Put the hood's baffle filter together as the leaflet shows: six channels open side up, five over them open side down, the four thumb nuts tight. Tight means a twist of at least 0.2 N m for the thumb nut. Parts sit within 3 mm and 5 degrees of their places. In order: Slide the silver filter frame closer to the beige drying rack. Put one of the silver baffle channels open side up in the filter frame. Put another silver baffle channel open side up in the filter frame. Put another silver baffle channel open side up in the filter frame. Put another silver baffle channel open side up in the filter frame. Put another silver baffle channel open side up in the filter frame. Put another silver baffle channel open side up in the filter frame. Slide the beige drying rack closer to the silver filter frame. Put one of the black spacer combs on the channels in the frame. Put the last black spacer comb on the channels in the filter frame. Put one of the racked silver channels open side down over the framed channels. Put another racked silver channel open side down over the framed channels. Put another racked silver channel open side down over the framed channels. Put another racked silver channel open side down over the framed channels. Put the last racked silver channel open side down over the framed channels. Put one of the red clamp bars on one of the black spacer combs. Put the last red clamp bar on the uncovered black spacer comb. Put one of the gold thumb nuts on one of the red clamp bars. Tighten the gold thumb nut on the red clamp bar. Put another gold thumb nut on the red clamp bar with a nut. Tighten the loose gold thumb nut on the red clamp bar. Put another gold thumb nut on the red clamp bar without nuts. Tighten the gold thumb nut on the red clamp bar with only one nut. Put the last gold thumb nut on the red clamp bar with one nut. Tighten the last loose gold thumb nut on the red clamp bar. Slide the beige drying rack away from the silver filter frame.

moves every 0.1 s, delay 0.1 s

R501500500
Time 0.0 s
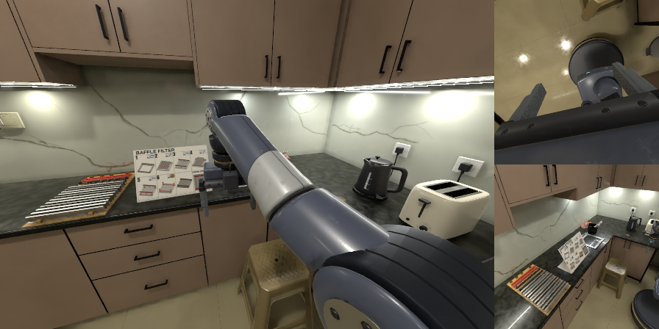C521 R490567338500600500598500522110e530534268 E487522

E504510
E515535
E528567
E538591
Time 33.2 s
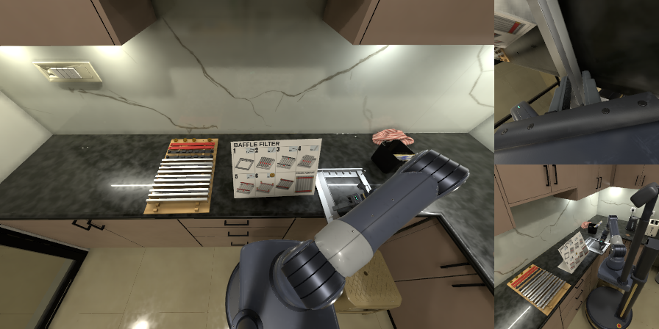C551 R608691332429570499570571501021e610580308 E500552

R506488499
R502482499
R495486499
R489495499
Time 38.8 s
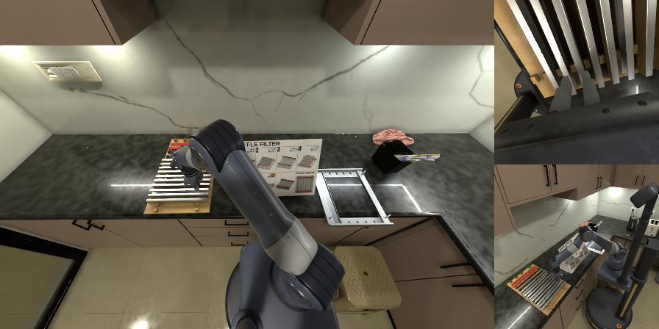C551 R438678357500600500499500600020e486562313 E500552

R491501503
R498500501
hold
hold
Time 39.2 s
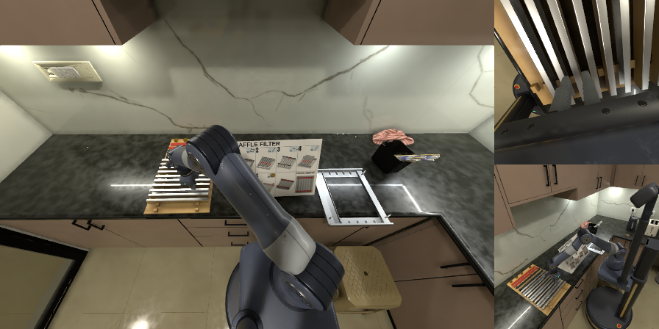C551 R434679358500600500497500600020e483567314 E500552

hold
hold
R502499499
R503499499
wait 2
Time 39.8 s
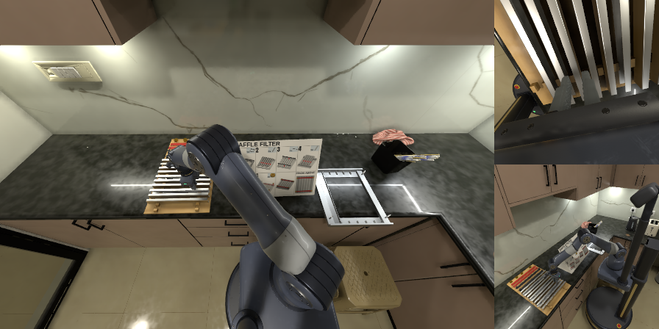C551 R435679358500600500497500600020e483566314 E500552

hold
R500508499
R499518498
R500519499
R501514500
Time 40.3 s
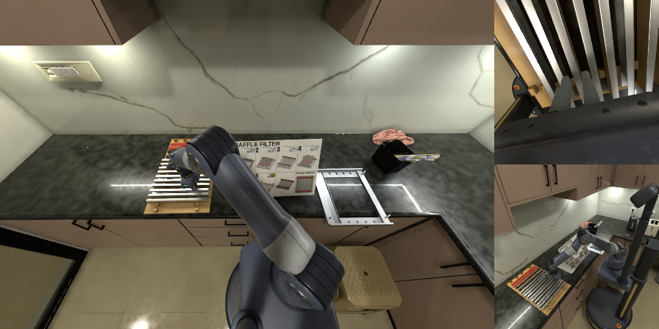C551 R435683358500600500497500600020e482569315 E500552

R501508499
hold
hold
R501498500500500501481
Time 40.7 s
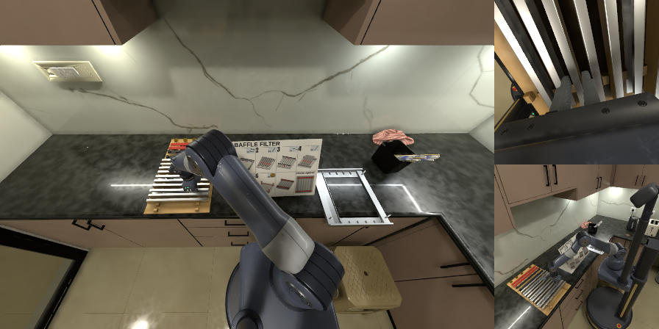C551 R435688358500600500497500600020e481572316 E500552

hold
hold
hold
R501498499
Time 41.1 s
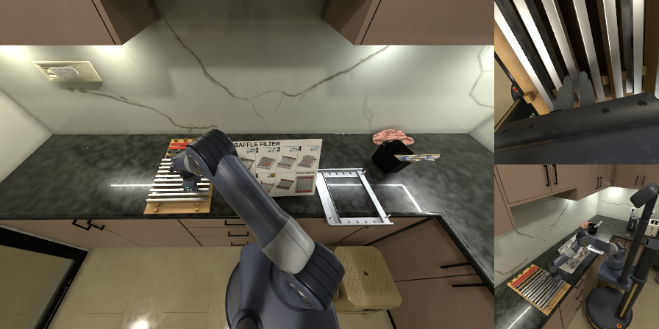C551 R435687358500600500498500600011e481571316 E500552

R501493499
R502486500
R501479500
R501476499
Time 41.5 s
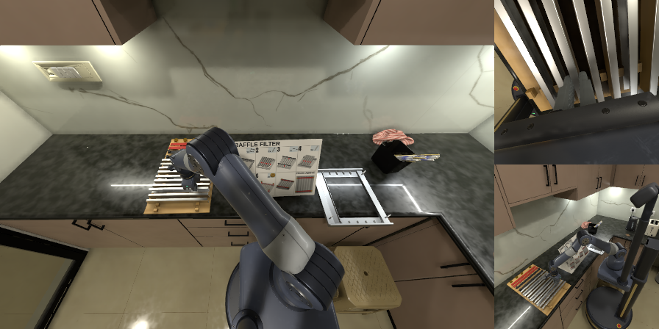C551 R435685358500600500497500600011e482569315 E500552

R501480499
R501487499
R501493500
hold
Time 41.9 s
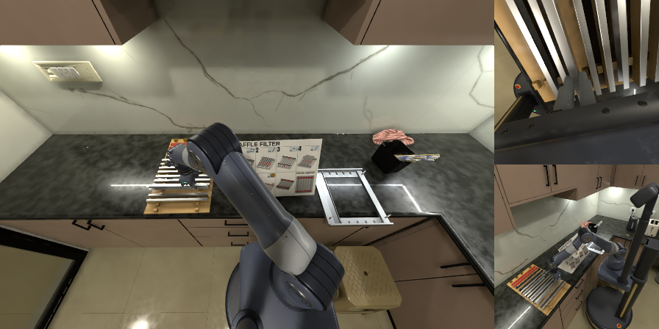C551 R435676358500600500497500600011e484565313 E500552

hold
hold
R511496493
R522492487
R534486481
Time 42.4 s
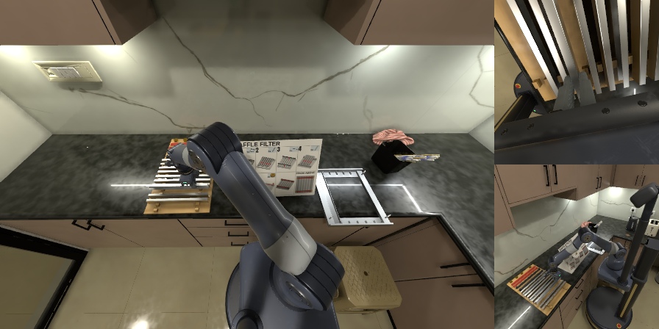C551 R435676358500600500497500600011e485563313 E500552

R543483476500501500500
R547482476499502500500
R548482477498503499500
R547482479498503499500
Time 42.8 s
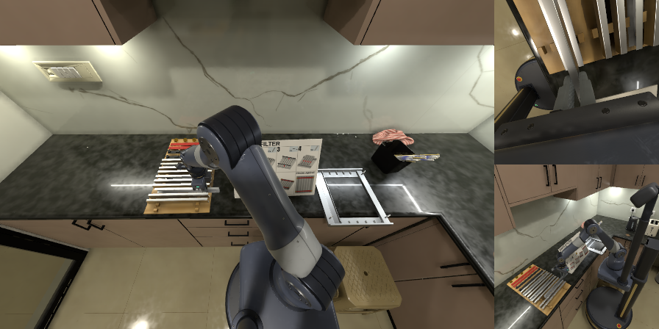C551 R454669348499600500499500600011e495549307 E500552

R548481481499504500500
R549481484498505500500
R550480485498506500500
R551481485497508500500
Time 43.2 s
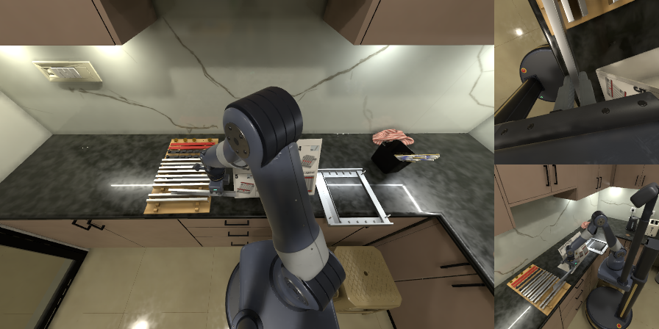C551 R474662340499600497505503600011e509537300 E500552

R552483485497509500500
R552486487497511500500
R553487487496512500500
R553489487495513501500
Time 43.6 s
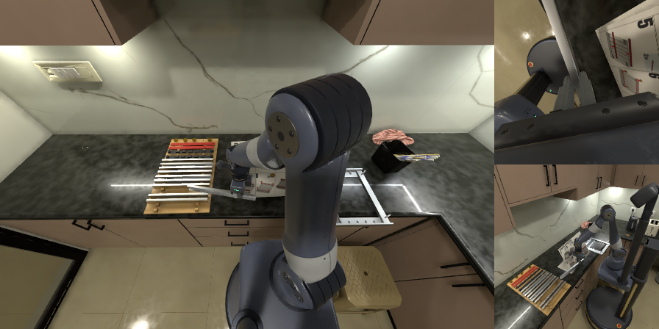C551 R497654334498600494519507598011e523530291 E500552

R553491487495514501500
R553492486495516501500
R552492484495516501500
R552492481494517502500
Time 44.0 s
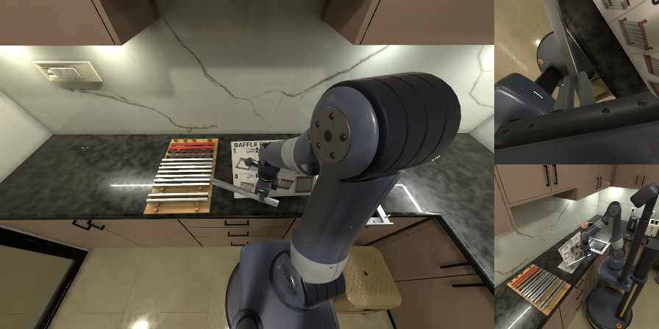C551 R517651328494599488536513592011e535526284 E500552

R551492480494517503500
R550493478494517504500
R548493477494517504500
R548494478494517504500
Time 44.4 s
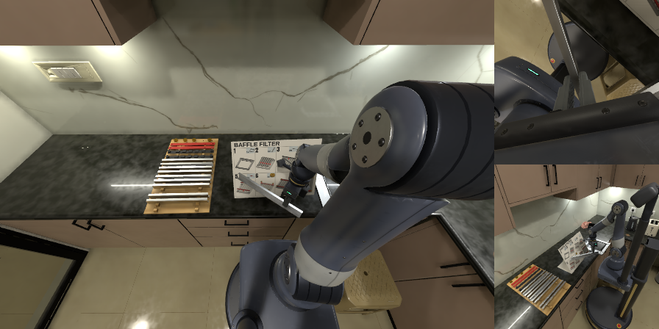C551 R541647319484597482560524577011e542525277 E500552

R548494480494516505500
R549493480494516506500
R549493479494516506500
R550495480494515507500
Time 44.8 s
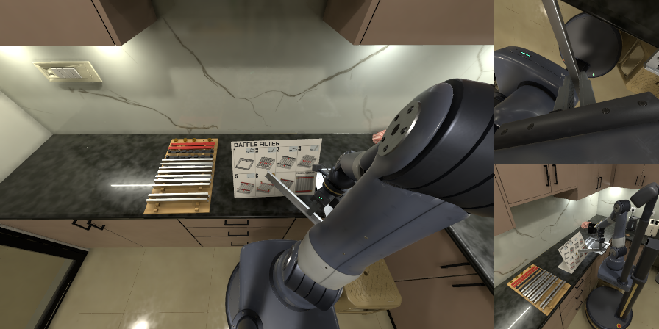C551 R562644309471593480574536557011e549525276 E500552

R551497483494515508500
R551500486495515508500
R551503489495515509500
R552506494496514511500
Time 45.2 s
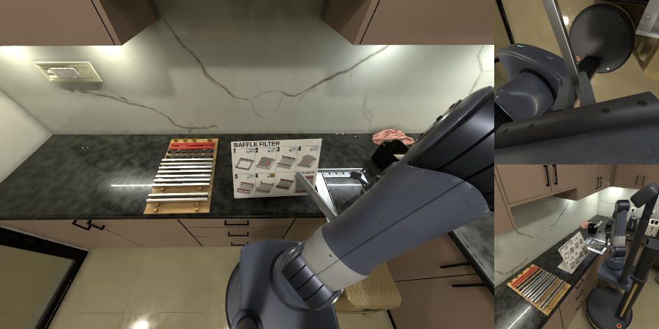C551 R581643302457588480580547538011e564529280 E500552

R551510501496514512500
R545517511496513512500
R539523520497512512500
R531529528498510511500
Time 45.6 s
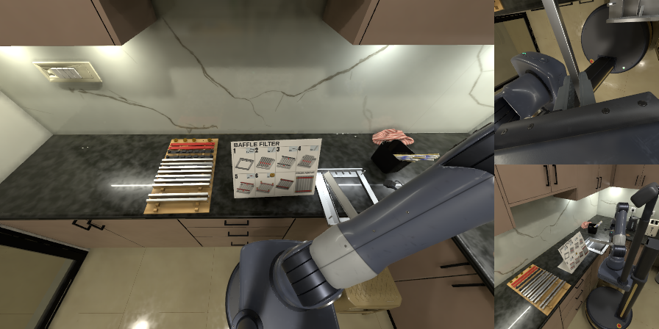C551 R604648302437577487575564515011e588541285 E500552

R523532532499508510500
R515534537500506509500
R509534539500505508500
R504535540500504507500
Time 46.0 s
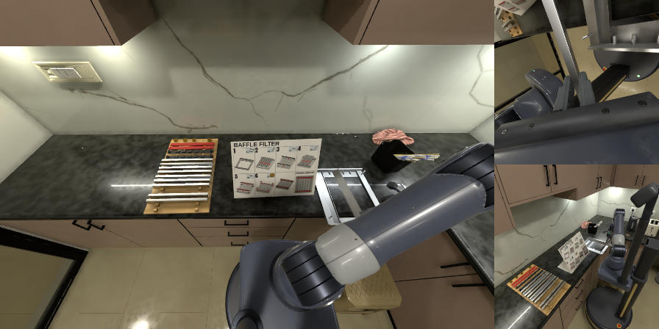C551 R615661315425566494565576504011e606562294 E500552

R501532536500504506500
R499524527501503505500
R499516517
R499507508
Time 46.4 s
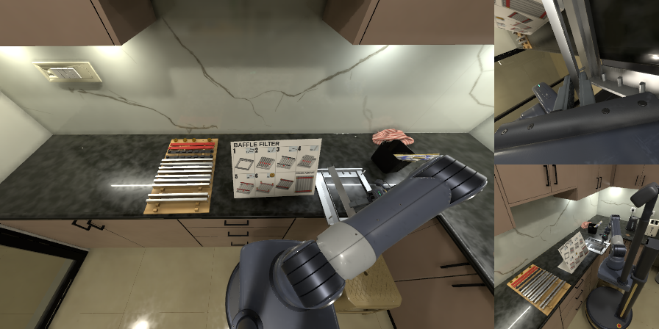C551 R617673329419558497558581501011e613580302 E500552

R499502503500500500500
hold
hold
hold
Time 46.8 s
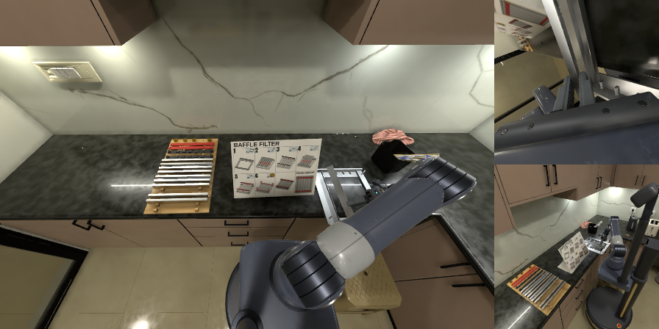C551 R617676332418557498557582501011e613582304 E500552

hold
R498499499
R497499499
hold
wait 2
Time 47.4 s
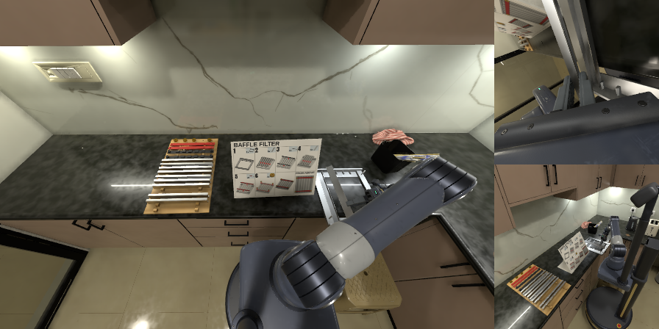C551 R616676332418557498557582501011e613582304 E500552

R500506500
R501514500
R501522500
R501525500
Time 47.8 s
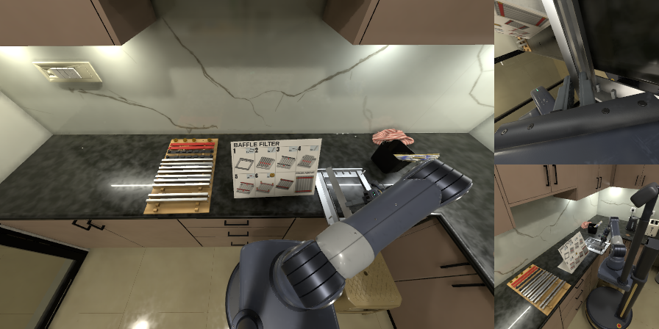C551 R616681332418557498557582501011e614585304 E500552

R500523500501500500500
R499517500
R499508500
R499502500
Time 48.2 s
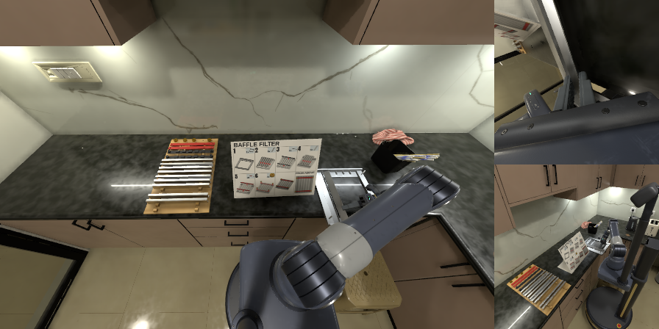C551 R617690333418557499557582501011e616593305 E500552

R499499500500500500500
hold
R499500499500500500514
R500500499500500500510
hold
R499499500
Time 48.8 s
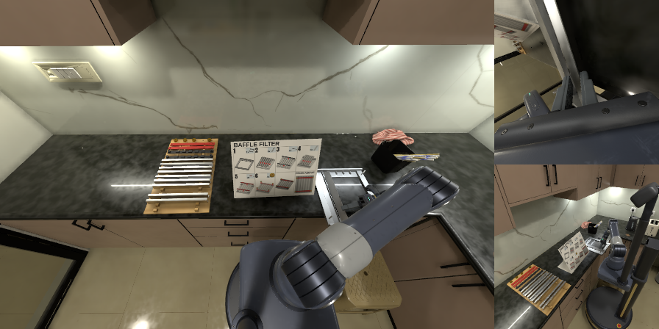C551 R617690333418557499557582501020e616593305 E500552

R499499500500500499500
R498501500500500492500
R498503499500500486500
R501502499500500488500
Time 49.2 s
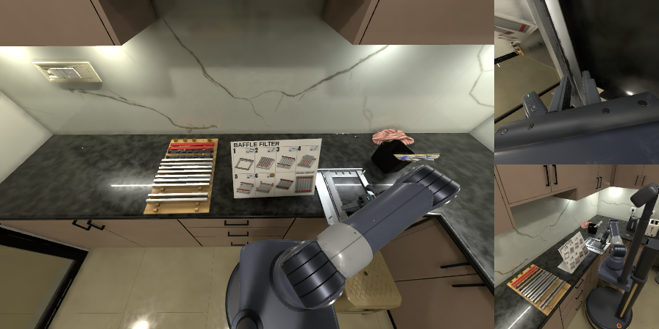C551 R617690333421561499561579501021e615590306 E500552

R506500499500500492500
R509495499500500496500
R509488498499499498500
R508476496498497497500
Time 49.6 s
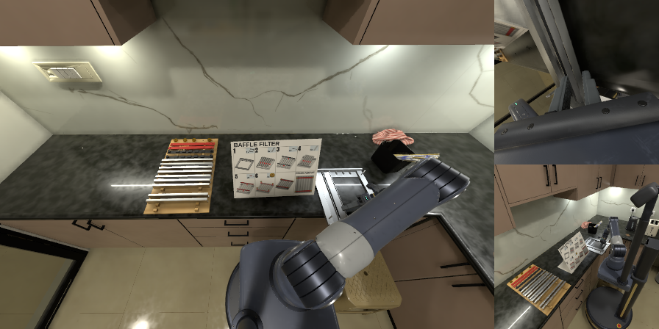C551 R619690332429571499571571501021e613584305 E500552

R506468495497497496500
R503471496497497497500
R501480498498498498500
R500490499
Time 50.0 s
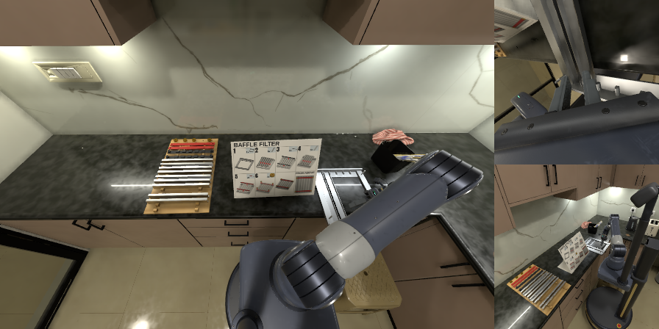C551 R622679331433574493574567501021e610576304 E500552

hold
hold
R488498499500497499503
R475495499500494497500
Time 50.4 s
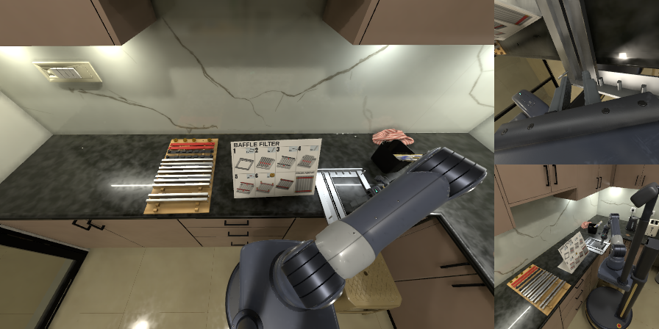C551 R622677331433574492574567501021e609574304 E500552

R461493500501491496495
R452493501501488495500
R447493502501487494500
R446493503502487494505
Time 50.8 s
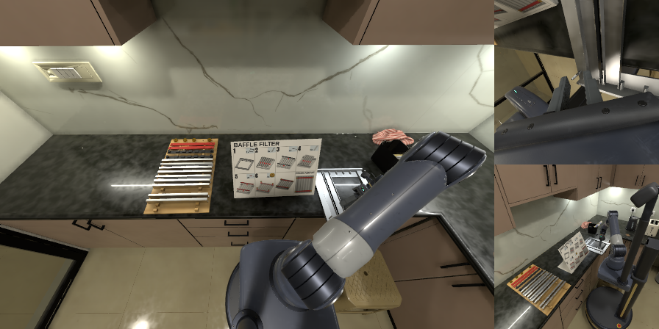C551 R609675331438577486577563510024e599563307 E500552

R445494502503487494500
R446495500503487495500
R445495501503487495500
R447496502503487495500
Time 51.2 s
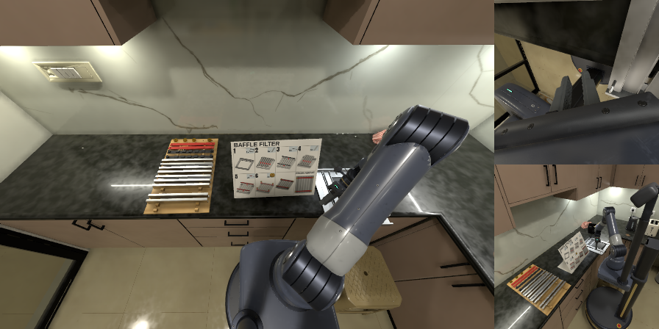C551 R583672332451584476578554530019e582551311 E500552

R446497503503487495500
R446498503503488496500
R447498504504488496500
R448497505504487496500
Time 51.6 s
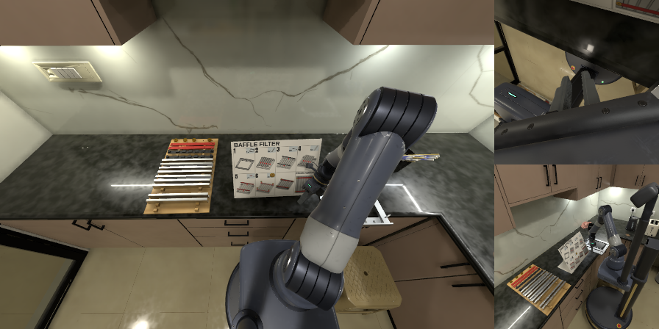C551 R559671333463588471575547547019e564544314 E500552

R447498504504487496500
R445500503505488496500
R446500504505488497500
R448499505505487497500
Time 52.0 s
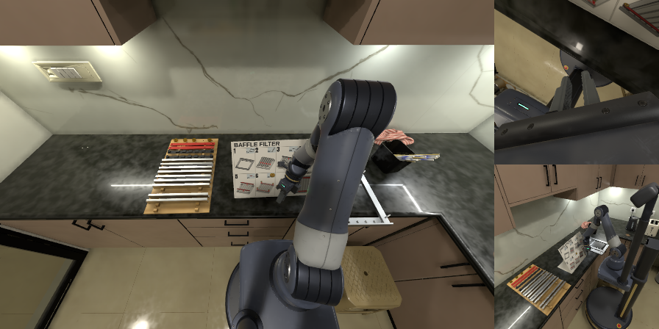C551 R535671335476593471567538564019e546540314 E500552

R447500505505487497500
R447500504505488498500
R447501505505488498500
R447501506506487498500
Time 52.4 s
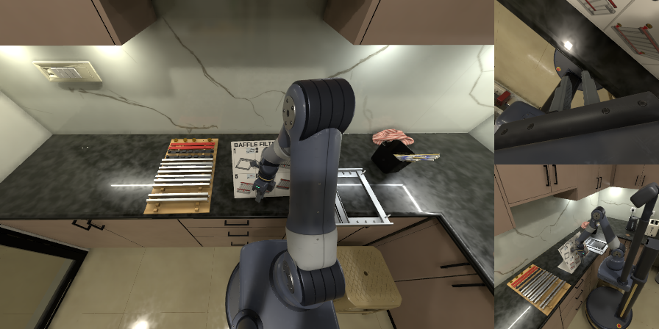C551 R512671337486596474554529579019e529540313 E500552

R446502505506487498500
R445503505506488499500
R444503506506488499500
R446503505506487499500
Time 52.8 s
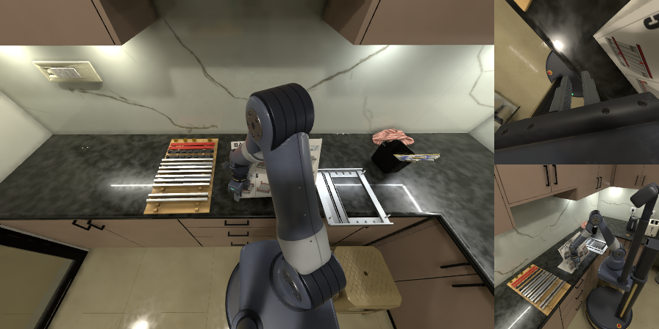C551 R488672339494598481538520590019e513542311 E500552

R445503504506487499500
R445503504506487500500
R445506505506488500500
R446508505506488500500
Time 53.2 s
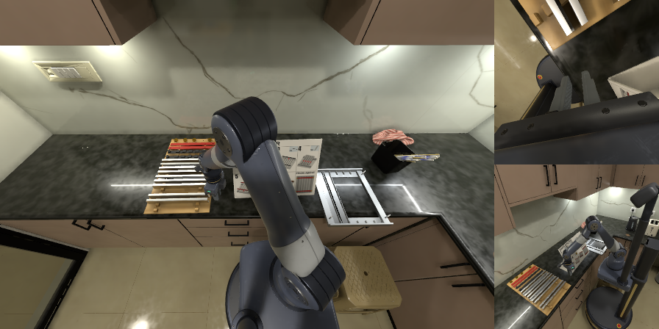C551 R464673341499599489520511597019e499548308 E500552

R449510504506488501500
R454512504506489501500
R466510504504492501500
R479507504502495501500
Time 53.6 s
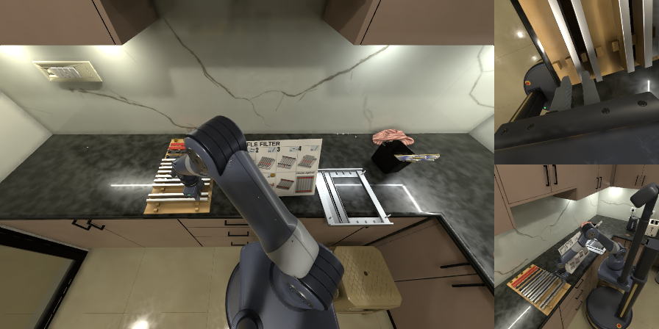C551 R441678343501600498502502600019e485557307 E500552

R491503503
R498501500501499500500
hold
hold
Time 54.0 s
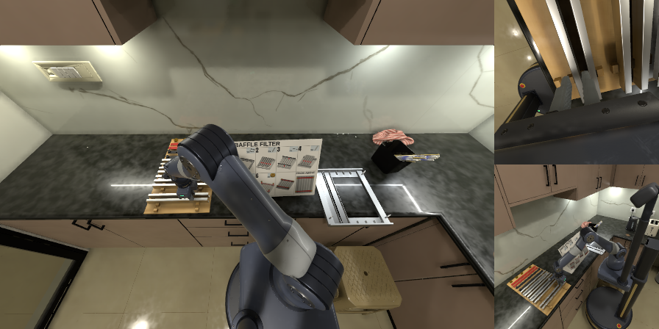C551 R435680344500600500497500600019e482561307 E500552

hold
hold
R502498500
R503498500
hold
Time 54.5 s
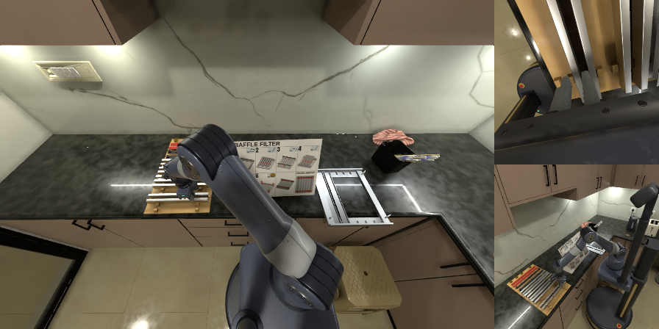C551 R435680344500600500497500600019e482561307 E500552

hold
hold
R501508499
R500517498
R500518498
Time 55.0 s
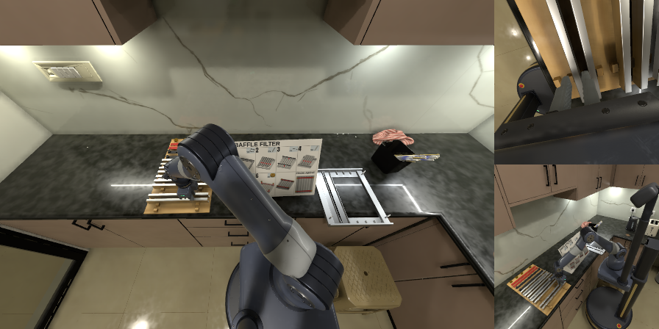C551 R435680344500600500497500600019e482562308 E500552

R501513498
R501506499
hold
hold
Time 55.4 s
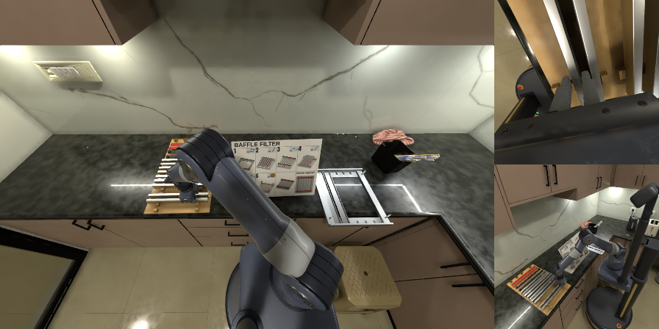C551 R435687343500600500497500600019e479565309 E500552

R501499499500500501481
hold
R501499499500500500500
hold
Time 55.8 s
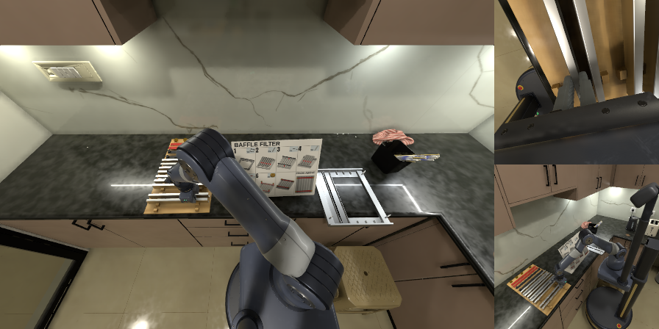C551 R435687343500600500497500600012e480565309 E500552

R501498499
R501493500
R501487500
R501479500
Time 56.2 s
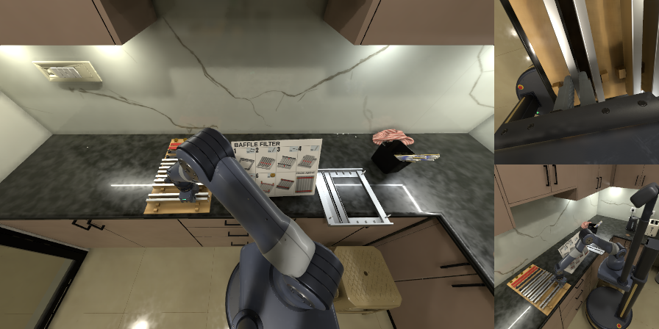C551 R435686343500600500497500600011e480564308 E500552

R501475499
R501479499
R501487499
R500494500
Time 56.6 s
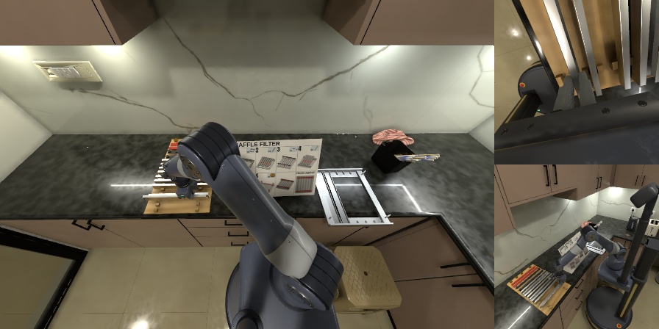C551 R435677343500600500497500600011e483559306 E500552

hold
hold
hold
R512493498
R524487497500502500500
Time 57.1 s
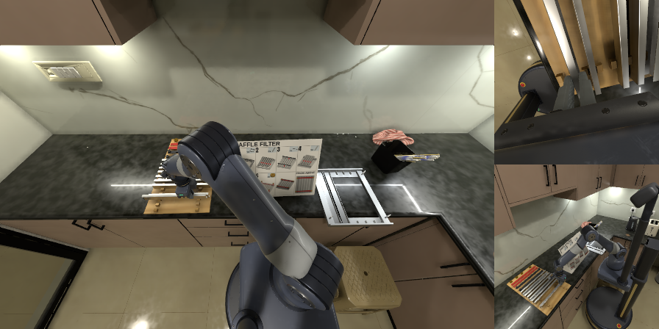C551 R435676343500600500497500600011e483558306 E500552

R537480496501503501500
R547475495501504500500
R550472495501504500500
R549472495501505500500
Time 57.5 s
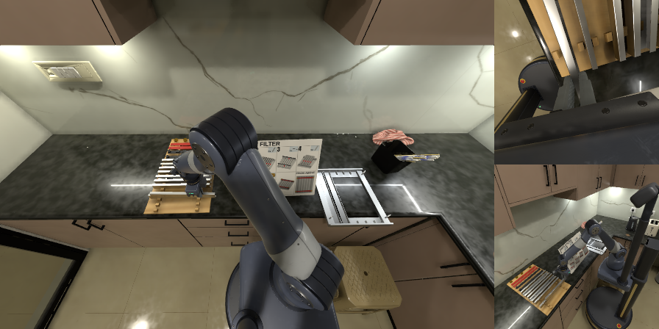C551 R447670342499600501500499600011e494548303 E500552

R548471495501505499500
R547470495501506499500
R547470494502507499500
R547469493502507499500
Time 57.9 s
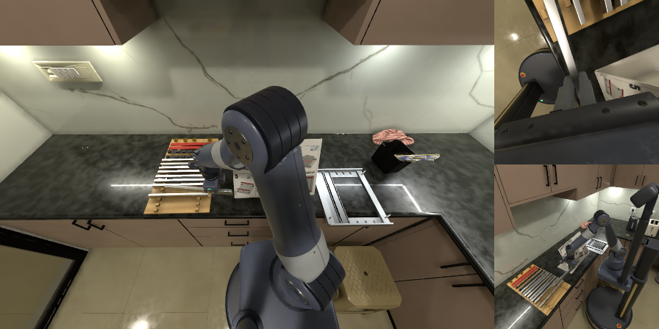C551 R471656340500600503509497600011e509535295 E500552

R547468493502508499500
R547467493502509499500
R548467493503510499500
R548468494503511499500
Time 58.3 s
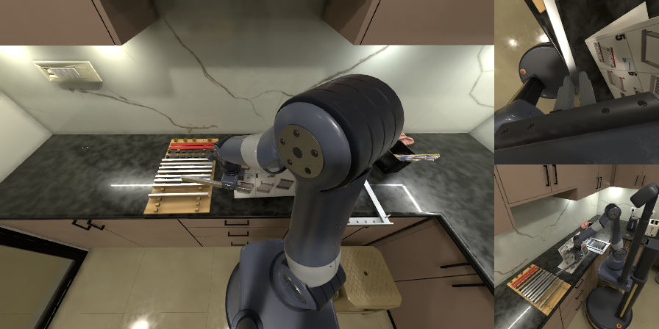C551 R491643337501600506521494598011e525527282 E500552

R550470495504512499500
R550472496504513498500
R551472496504514497500
R551473498504514497500
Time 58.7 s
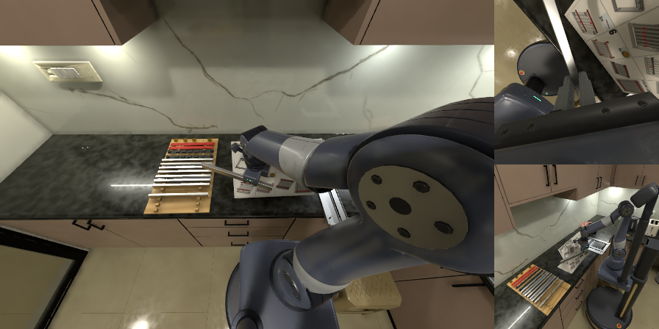C551 R512630335504599512538488592011e538523265 E500552

R552475499505515496500
R552477499505516496500
R553479499505516495500
R555480500506517495500
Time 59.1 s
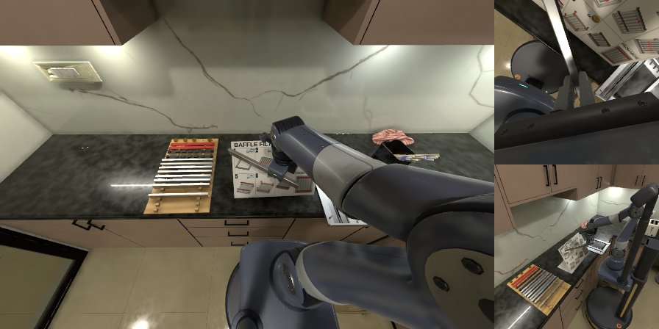C551 R534619334511598517557480580011e542524250 E500552

R557481500506517494500
R558483499505517493500
R559486500505517493500
R560490501505517492500
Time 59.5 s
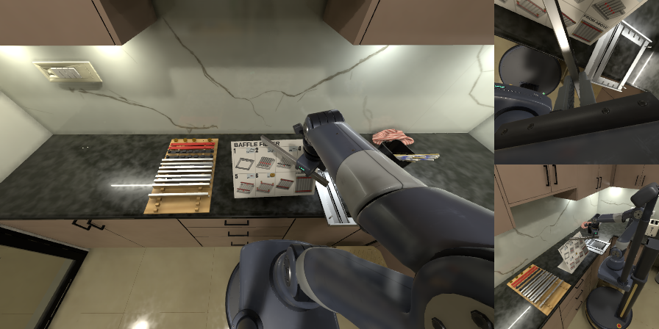C551 R558611333523595520573469562011e538525243 E500552

R560494501505517491500
R559498501505517491500
R560503501504517490500
R560509501504516489500
